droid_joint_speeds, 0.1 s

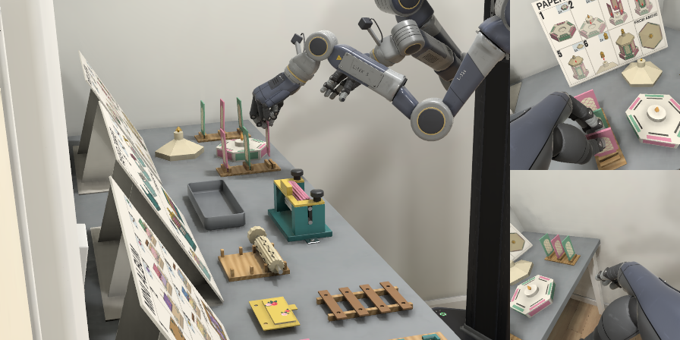R joints 9 -38 -52 143 -85 -98 125, 262 -241 149, 67 -11 -74, -21 -98 -4, 96, tips 15 -12 123, 21 106 124, 4 106 125, -13 107 122, -28 104 102. L joints -35 41 -13 78 4 -77 40, 484 -201 119, -10 -34 -94, -96 27 0, 0, tips 15 -40 125, 24 -53 126, 7 -55 125, -10 -41 59, -21 -40 54. Torso joints 567. Base. Camera 1459 1535 630, -45 -84 -30, -87 48 -4

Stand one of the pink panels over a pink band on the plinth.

[0.00, 0.00, 0.00, 0.00, 0.00, 0.00, 0.00, 0.00, 0.000, 0.000, 0.000, 0.000, 0.000, 0.000, 0.000, 0.000, 0.000, 0.000, 0.000, 0.000, 0.000, 0.000, 0.000, -0.03, 0.17, -0.01, -0.20, 0.31, 0.07, -0.33, 1.00, 0.000, 0.000, 0.000, 0.000, 0.000, 0.000, 0.000, 0.000, 0.000, 0.000, 0.000, 0.000, -0.004, -0.009, -0.016, 0.000, 0.000, 0.000, 0.00]
